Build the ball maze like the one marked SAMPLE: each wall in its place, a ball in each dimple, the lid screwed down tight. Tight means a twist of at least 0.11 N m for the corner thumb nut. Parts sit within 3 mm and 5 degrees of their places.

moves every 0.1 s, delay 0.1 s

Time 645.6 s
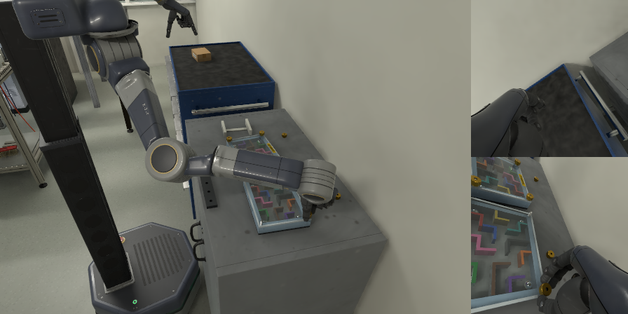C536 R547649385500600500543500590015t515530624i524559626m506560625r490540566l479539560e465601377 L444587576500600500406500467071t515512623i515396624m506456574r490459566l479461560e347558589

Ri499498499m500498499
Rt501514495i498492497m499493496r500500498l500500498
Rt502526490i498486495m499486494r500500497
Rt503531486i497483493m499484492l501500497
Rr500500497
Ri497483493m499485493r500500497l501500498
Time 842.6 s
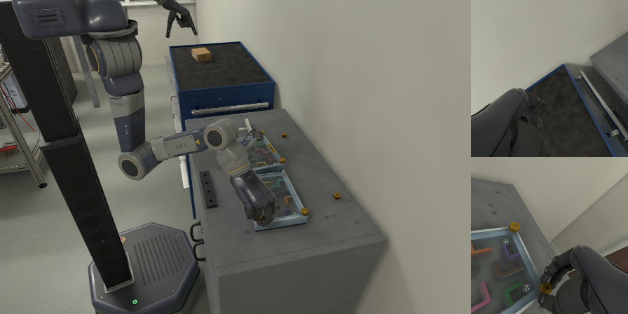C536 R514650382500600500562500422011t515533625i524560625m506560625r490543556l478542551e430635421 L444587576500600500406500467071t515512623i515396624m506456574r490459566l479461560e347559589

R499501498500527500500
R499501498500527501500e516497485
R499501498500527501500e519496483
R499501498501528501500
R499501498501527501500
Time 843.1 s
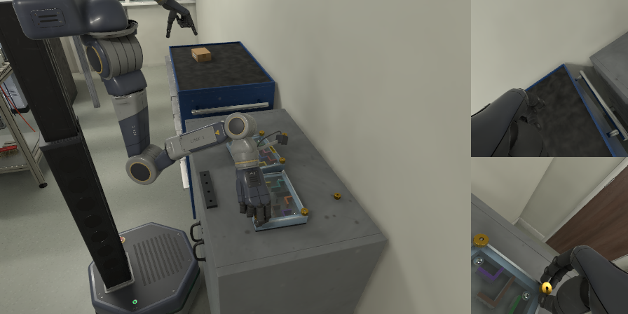C536 R514650382501600500515499401011t515533625i524560625m506560625r490543556l478542551e439633415 L444587576500600500406500467071t515512623i515396624m506456574r490459566l479461560e347559589

R499501498500522501500
R499501498500516501500
R499501498501508500500t503515495
hold
hold
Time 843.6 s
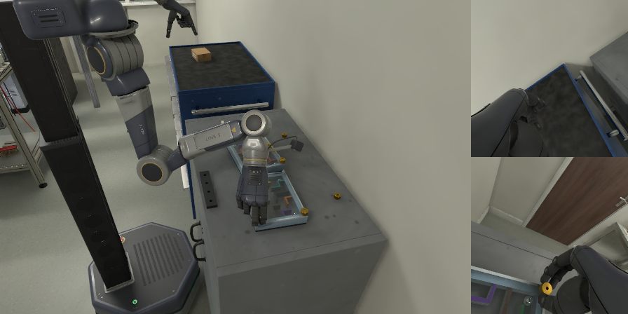C536 R514650382501600499491499400012t515533625i524560625m506560625r490543556l478542551e445632413 L444587576500600500406500467071t515512623i515396624m506456574r490459566l479461560e347559589

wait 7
R499501497
hold
R500501496
R500501495
R500501494
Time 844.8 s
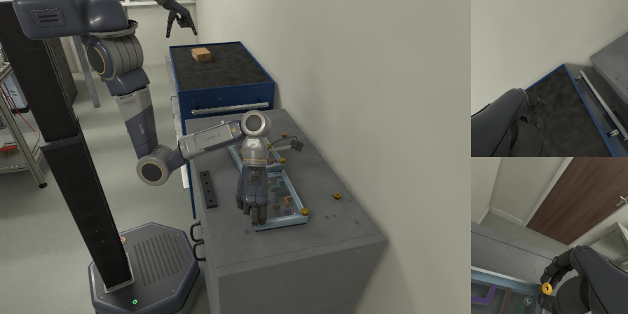C536 R514650382501600500491500400012t515532625i524559624m506559625r490543556l478542551e445632412 L444587576500600500406500467071t515512623i515396624m506456574r490459566l479461560e347559589

R500501494
R500501494
R500501493
R500501493
R500501494
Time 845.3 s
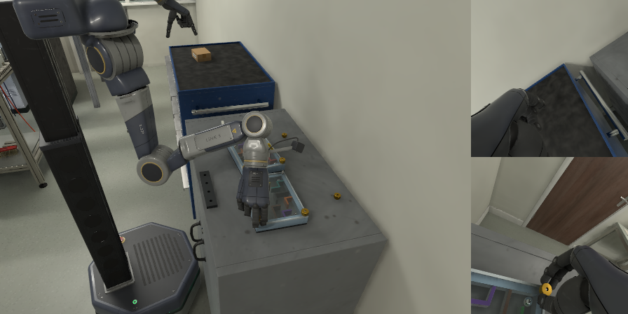C536 R514650380501600500491500400012t516532625i524559624m506558625r490543556l478542551e445631412 L444587576500600500406500467071t515512623i515396624m506456574r490459566l479461560e347559589

R499501495
R499501495
hold
R499500496
hold
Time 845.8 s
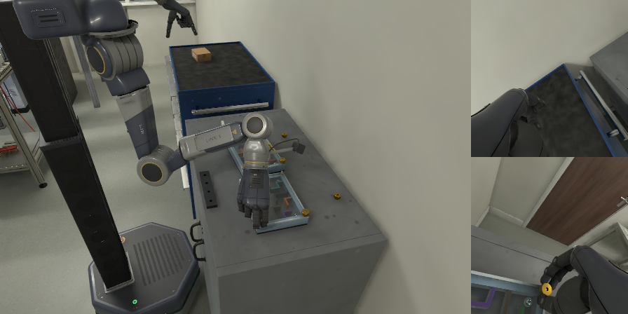C536 R515650380501600500491500400012t516531625i524559624m506558625r490543556l478542551e445631412 L444587576500600500406500467071t515512623i515396624m506456574r490459566l479461560e347559589

R499501496
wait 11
Rt502517495i499497499m500497499
hold
hold
hold
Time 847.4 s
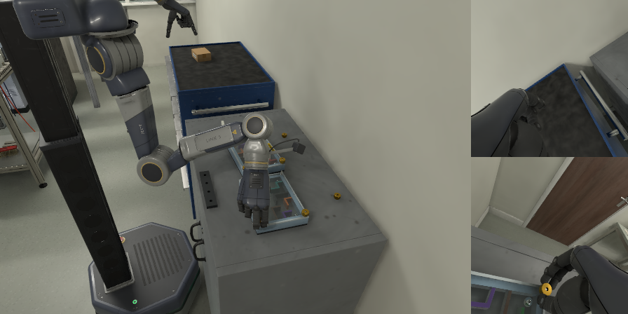C536 R515650379501600500491500400012t516532625i523559624m506558625r490543556l478542551e445631412 L444587576500600500406500467071t515512623i515396624m506456574r490459566l479461560e347559589

hold
hold
hold
hold
hold
hold
hold
hold
hold
hold
hold
hold
hold
hold
hold
hold
hold
hold
hold
hold
hold
hold
hold
hold
hold
hold
hold
hold
hold
hold
hold
hold
hold
Rt501518494i500497499
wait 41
Rt502518494i499498499
hold
hold
hold
hold
hold
hold
hold
hold
hold
hold
hold
hold
hold
hold
hold
hold
hold
hold
hold
hold
hold
hold
hold
hold
hold
hold
hold
hold
hold
hold
Ri500497500m499495498
hold
hold
hold
hold
hold
hold
hold
hold
hold
hold
hold
hold
hold
hold
hold
hold
hold
Ri499497499m501497499
hold
hold
Rm500496498
hold
hold
hold
hold
hold
Rt501513497i499498500m500497499
Rt500504499i500499500m500499500
Rt500499500i500501500m500501500
Rt500498500i500502500m500503500
Rt500498500i500504500m500504500
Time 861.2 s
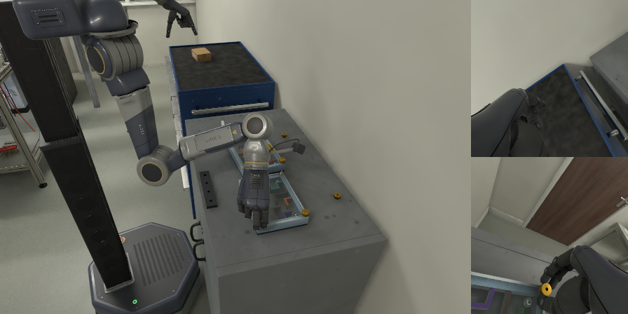C536 R515650379501600500491500400015t516530625i524560625m506560625r490543556l478542551e445631412 L444587576500600500406500467071t515512623i515396624m506456574r490459566l479461560e347559589

Rt500497499i500505500m500506500
Rt500495499i500507500m500507500r500498503l500499501
Rt500495499m500506500r500498506l500498505
Rt500497500r500499505l500499504
Rt499500500r500500503l501499506
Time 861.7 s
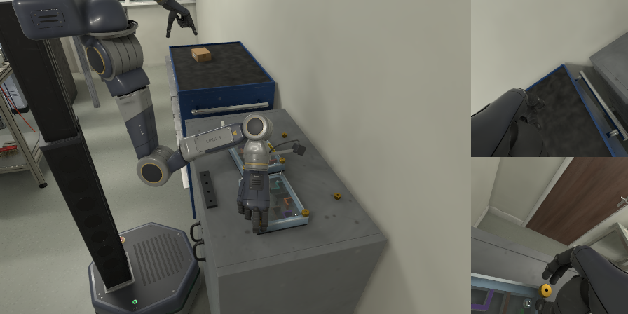C536 R514650379500600500491500400030t515523624i524568625m506569625r490541560l478540554e445631412 L444587576500600500406500467071t515512623i515396624m506456574r490459566l479461560e347559589

Rt500501500r500500502
Rr500500502l501499504
Rr500500502l500500502
Rr500500502
Rr500500502
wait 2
R500499500500495500500
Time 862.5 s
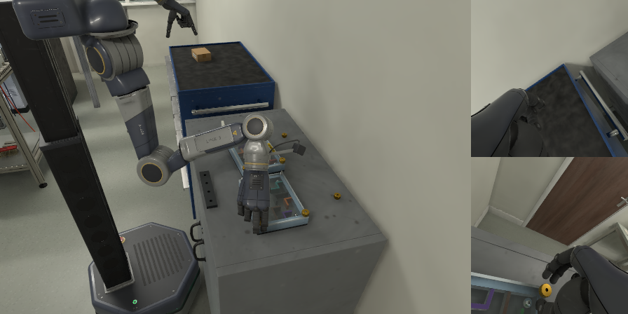C536 R515650379500600500491500400030t515524624i524569625m506569625r490541565l478539559e445631412 L444587576500600500406500467071t515512623i515396624m506456574r490459566l479461560e347559589

R500499501500486500500
R499500501500470500500
R499500500500457500500
R498499500500454500500
R499499500500455500500
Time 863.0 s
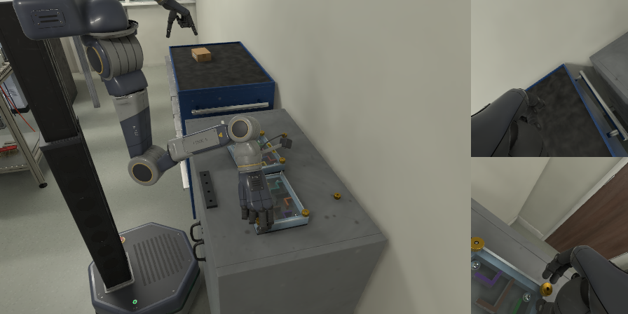C536 R515650379499600500541501409030t515524624i524569625m506569625r490541565l478539559e434634418 L444587576500600500406500467071t515512623i515396624m506456574r490459566l479461560e347559589

R500499499500456499500
R500499499500457499500
R499499499500457499500
R499500498500457499500e502498485
R499500498500457500500
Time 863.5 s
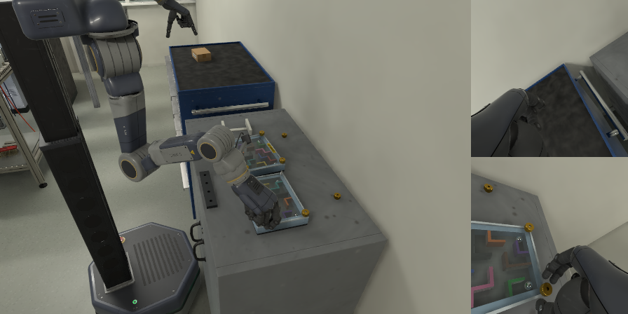C536 R515650380500600500592500461030t515524624i524569625m506569625r490541565l478539559e431635420 L444587576500600500406500467071t515512623i515396624m506456574r490459566l479461560e347559589

R498500499500457500500e513494475
R499500500501456500500e516492473
R500500500501456500500
R499499499500457500500
R499500499500457500500
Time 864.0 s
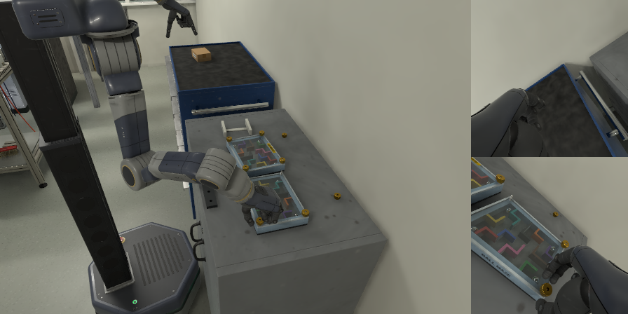C536 R515650379500600500588500548030t515524624i524569625m506569625r490541565l478539559e439630402 L444587576500600500406500467071t515512623i515396624m506456574r490459566l479461560e347559589

R499500499500457500500
R499499500500458500500e517479467
R499499500500466500500
R498500499501476500500
R499500500501487500500
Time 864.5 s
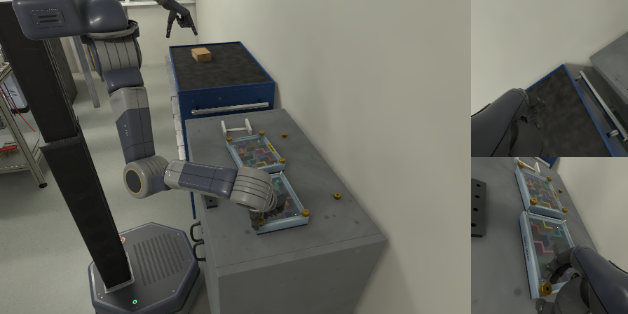C536 R515650379500600500533500594030t515524624i524569625m506569625r490541565l478539559e448620387 L445587576500600500406500467071t515512623i515396624m506456574r490459566l479461560e347559589

hold
hold
hold
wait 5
Rt500504500i500495500m500495500
hold
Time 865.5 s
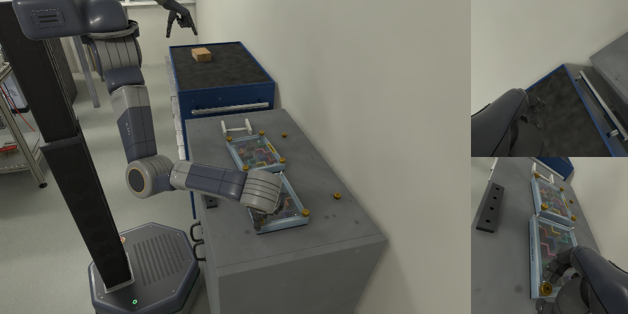C536 R515650379500600500527500596030t515524624i524569625m506569625r490541565l478539559e448620387 L444587576500600500406500467071t515512623i515396624m506456574r490459566l479461560e347559589

Rt500504500i500495500m500495500
Rt500504500i500495500m500495500
Ri500495500m500495500
Rt500503500i500495500m500495500
Rt500504500i500495500m500497500
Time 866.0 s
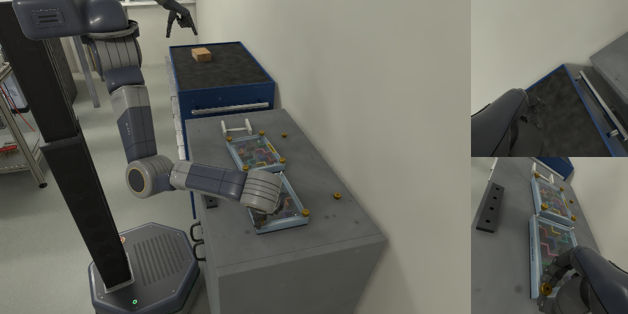C536 R515650379500600500527500596016t515530624i524561625m506561625r490541565l478539559e448620387 L444587576500600500406500467071t515512623i515396624m506456574r490459566l479461560e347559589

Rt500502499i500498499m500498499
Rt500508498i499497499m500496498r500500499l501500498
Rt501513496i498495498m500494497r500500497
Rt501513496i499494498l501500497
Rt501514496i499492497m499492497r500500497
Rt501513496r500500497l500500498
Rl500500498
Rm500493497r500501497l500500498
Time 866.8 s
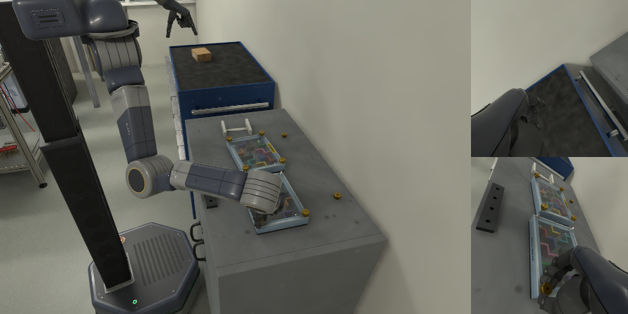C536 R515650379500600500527500596012t515532624i524558625m506559625r490541561l479539556e448620387 L444587576500600500406500467071t515512623i515396624m506456574r490459566l479461560e347559589

hold
Rr500501497l500501498
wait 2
Rr500501498l500501498
hold
R499499499500503500500
R499499499500509500500
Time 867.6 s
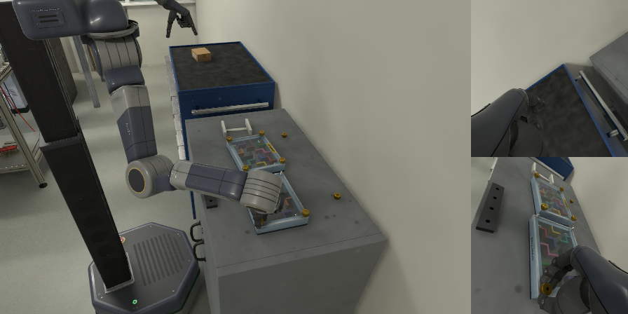C536 R515650379500600500527500596012t515532624i524558625m506559625r490542556l478541551e448620387 L444587576500600500406500467071t515512623i515396624m506456574r490459566l479461560e347559589

R499499500500516500500
R498499500500522500500
R498500499500525500500
R499499499500526500500
R499499500499526500500
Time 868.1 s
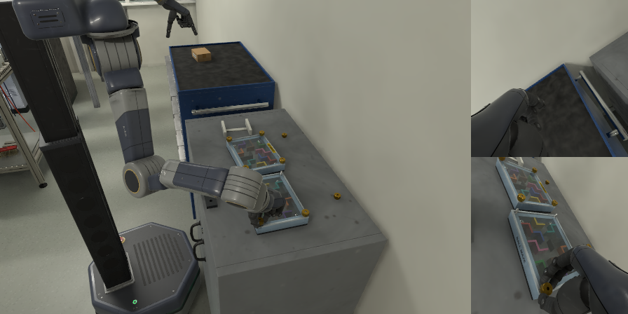C536 R515650379500600500564500577011t515532624i524558625m506560625r490542556l478541551e442626395 L444587576500600500406500467071t515512623i515396624m506456574r490459566l479461560e347559589

R499500500499526499500
R499500500500525499500
R499499499500525500500
R499499499500525500500
R499499499500526500500
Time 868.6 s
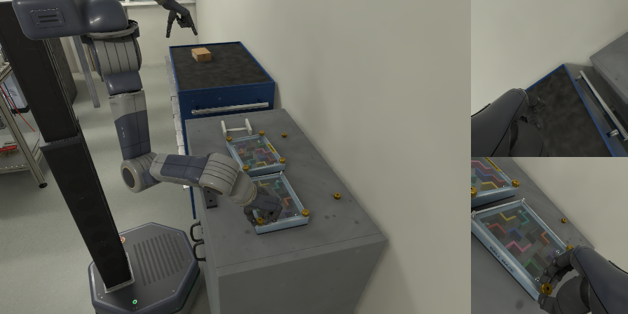C536 R515650379500600500591500542011t515532624i524558625m506560625r490542556l478541551e437631404 L444587576500600500406500467071t515512623i515396624m506456574r490459566l479461560e347559589

R499499499500526500500t502511497i498494498m500493497r500501500
R499499499500526500500t502509498i498495499m500494498l500501500
R499499499500525500500
R499500499500525500500
R499500499500526500500i499494498
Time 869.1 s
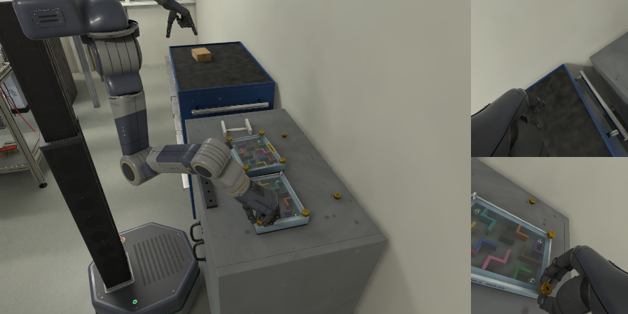C536 R515650379500600500599500489012t516532624i524559626m506559626r490543556l478542551e432634417 L444587576500600500406500467071t515512623i515396624m506456574r490459566l479461560e347559589

R499500499500526500500
R499500500500526500500
R499500500500526500500
R499500499500525501500
R499500499500525501500
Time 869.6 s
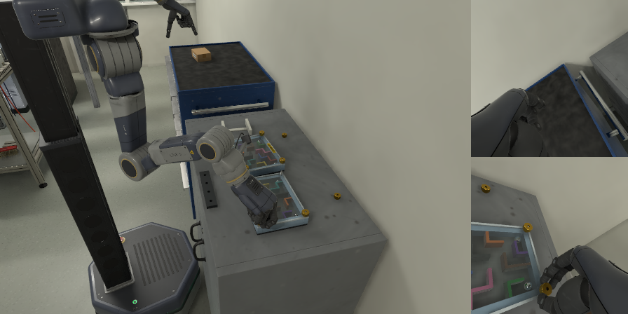C536 R515650379500600500585500447012t516532624i524559626m506559626r490543556l478542551e430635421 L444587576500600500406500467071t515512623i515396624m506456574r490459566l479461560e347559589

R499500499500526500500e502499494
R499500499500526500500
R499500499500526500500
R499500499500526500500
R498500499500526500500
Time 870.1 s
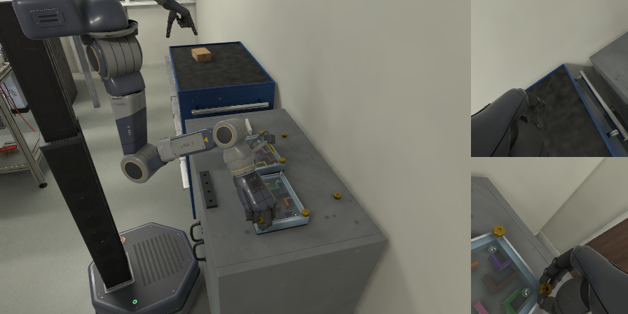C536 R515650379500600500550500414012t516532624i524559626m506559626r490543556l478542551e433634419 L444587576500600500406500467071t515512623i515396624m506456574r490459566l479461560e347559589

R498500499500526500500
R498500499500526500500
R498500499501526500500
R499500499501522500500
R499500499500517501500
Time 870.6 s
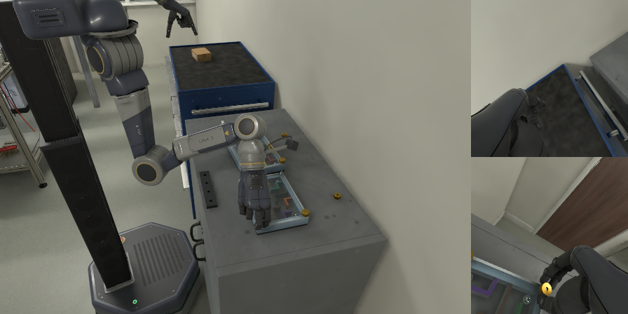C536 R515650379501600500500500400012t516531624i524559626m506559625r490543556l478542551e443632413 L444587576500600500406500467071t515512623i515396624m506456574r490459566l479461560e347559589

R498500499500510501500
R498500499500504500500
Rt499511497
Rt499513496i498494498
Rt499514495i498493497m500494497
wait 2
Rt500514496
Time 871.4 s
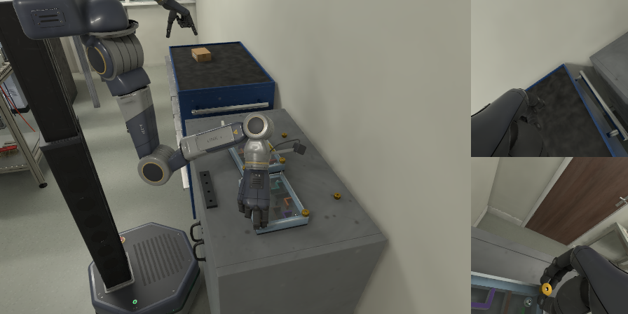C536 R515650379500600499490499400012t516531624i524558625m507558625r490543556l478542551e446631412 L444587576500600500406500467071t515512623i515396624m506456574r490459566l479461560e347559589

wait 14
Rt500513496i499494498m499496498
Rt500506498i500497499m500498499
Rt500499500i500501500m500501500
Rt500498500i500502500m501502500
Rt500497500i499503500m500503500
Rt500497500i500504500m500504500
Rt500494500i500508500m500509500r500499502l500499501
Rt499496500r500500504l501498505
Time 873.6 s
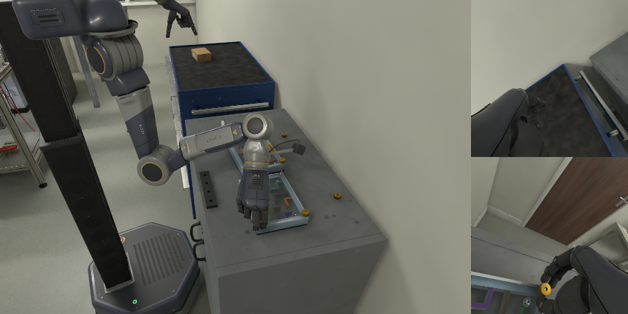C536 R514650379500600500490500400019t516527624i524562625m507562625r490543556l478542551e446631412 L444587576500600500406500467071t515512623i515396624m506456574r490459566l479461560e347559589

Rt499498500m500505500r500499504l501497504
R500499500r500497505l500499504
Rr500497504l500500503
Rr500499505l500500503
hold
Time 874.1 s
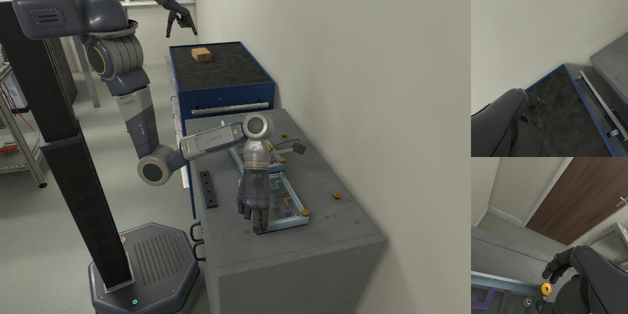C536 R514650379500600500491500400030t515524624i524569625m507569625r490540563l478540557e446631412 L444587576500600500406500467071t515512623i515396624m506456574r490459566l479461560e347559589

hold
Rl501500501
hold
R499500499500498500500
R499500499500492500500
R499500500501480500500
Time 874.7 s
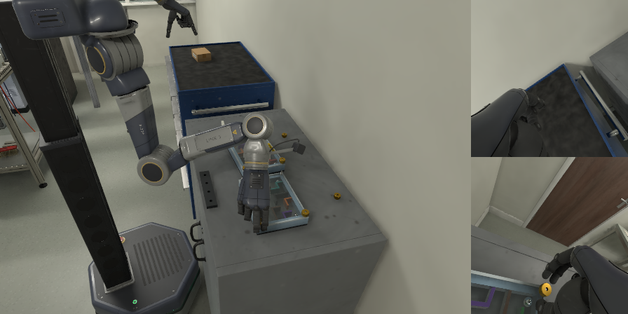C536 R515650379500600500494500400030t515524624i524569625m507569625r490540566l479540559e446631413 L444587576500600500406500467071t515512623i515396624m506456574r490459566l479461560e347559589

R499500500501464500500
R499500499500455500500
R499499499500454499500
R499499500500456499500
R499499500500457499500
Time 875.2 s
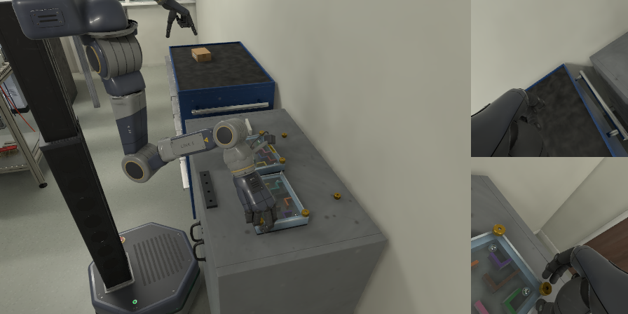C536 R514650379499600501567501426030t515524624i524569625m507569625r490540566l479540559e431635420 L444587576500600500406500467071t515512623i515396624m506456574r490459566l479461560e347559589

R500500499500457499500
R500500498500457499500e500499490
R499500498500456500500e504498481
R498499498500456500500e508496475
R499499499500457500500
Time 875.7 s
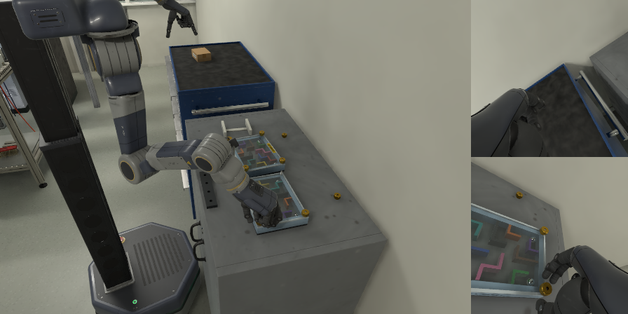C536 R515650379500600500600500499030t515524624i524569625m507569625r490540566l479540559e432634414 L444587576500600500406500467071t515512623i515396624m506456574r490459566l479461560e347559589

R499500500500457500500
R500500500500456500500
R499499499501456500500
R499499499501457500500
R499500499500457500500
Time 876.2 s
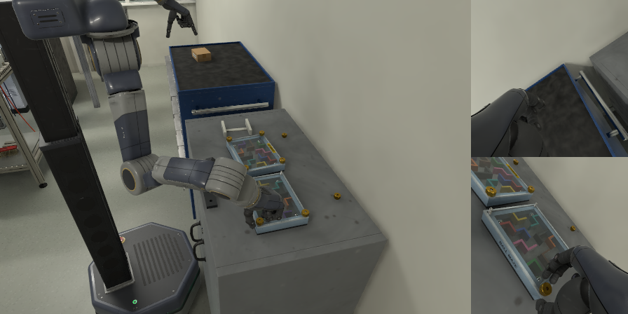C536 R515650379500600500574500567030t515524624i524569625m507569625r490540566l479540559e439629399 L444587576500600500406500467071t515512623i515396624m506456574r490459566l479461560e347559589

R499500500500461500500e518480471
R499500500500470500500
R499500499500481500500
R499499500501491500500
R499499500
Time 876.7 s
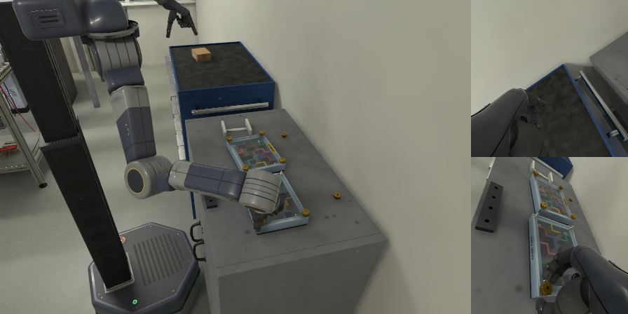C536 R515650379500600500527500596030t515524624i524569625m507569625r490540566l479540559e448620387 L445587576500600500406500467071t515512623i515396624m506456574r490459566l479461560e347559589

hold
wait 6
Rt500505500i500496500m500495500
hold
Ri500496500m500495500
Rt500504500i500495500m500495500
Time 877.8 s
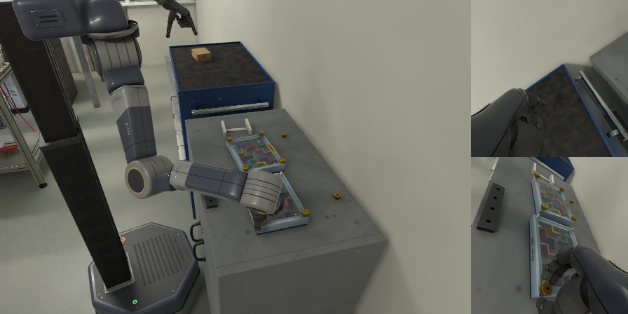C536 R515650379500600500526500596022t515528624i524565625m507565625r490540566l479540559e448619386 L444587576500600500406500467071t515512623i515396624m506456574r490459566l479461560e347559589

Rt500504500m500495500
Ri500495500m500495500
Rt500504500i500495500m499500500
Rt500499500i500497500
Rt500505498i499498499m500496498
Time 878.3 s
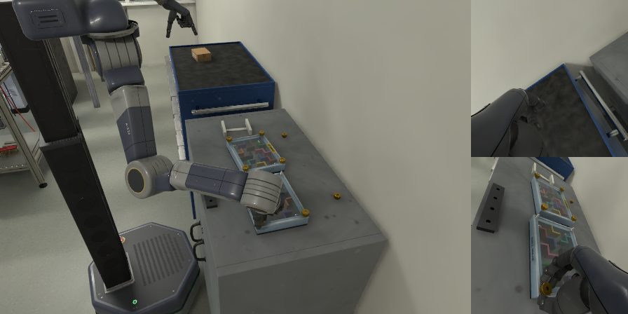C536 R515650379500600500526500596014t515531625i524560626m506561626r490540566l479540559e448619386 L444587576500600500406500467071t515512623i515396624m506456574r490459566l479461560e347559589

Rt501510497i498496498m500494498r500500497l500500498
Rt501507498i499498499m500496499
Rt501507498i499497499m500496499r500500497l500500497
Rt501508498i499496499r500500497
Rt500509498i499495498m500495498r500500497l501501498
Rr500500497l501501498
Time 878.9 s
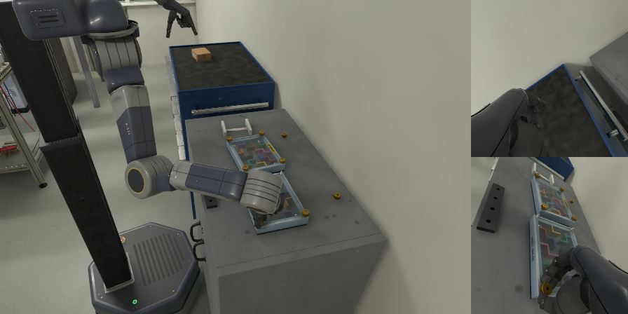C536 R515650379500600500526500596013t515532624i523560625m506560625r490540561l479540555e448619386 L444587576500600500406500467071t515512623i515396624m506456574r490459566l479461560e347559589

Rr500500497l500501498
Rl500500498
Rr500501497l500500498
hold
R499499499500505499500
R499499499500510500500r499501499l500501499
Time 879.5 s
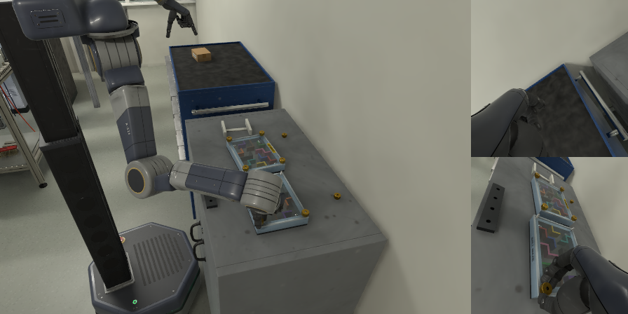C536 R515650379500600500526500596012t515532624i523560625m506560625r491541557l479541552e448619386 L444587576500600500406500467071t515512623i515396624m506456574r490459566l479461560e347559589

R499500500500517500500
R499500500499523500500
R499499500500525500500i500496499r500502499
R499500500500526500500
R499500500500526500500
